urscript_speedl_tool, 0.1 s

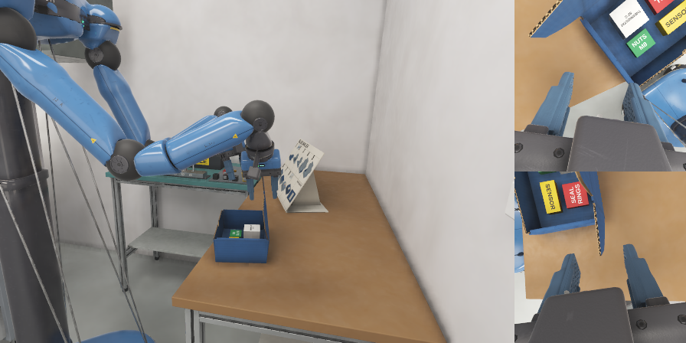R 24 263 786, 9 92 38, 100 -10 0, 50. L -59 304 1115, 28 94 -21, -74 7 -66, 57. Base. Camera 507, 1 25 97, 100 -3 0

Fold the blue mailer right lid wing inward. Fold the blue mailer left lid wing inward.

speedl(in_tool([0.000, 0.000, 0.000, 0.00, 0.00, 0.00]), a=5) # right
rq_move(119) # right
speedl(in_tool([0.012, -0.054, -0.052, 0.01, 0.18, 0.62]), a=5) # left
rq_move(100) # left
set_base([0.000, 0.000, 0.00])
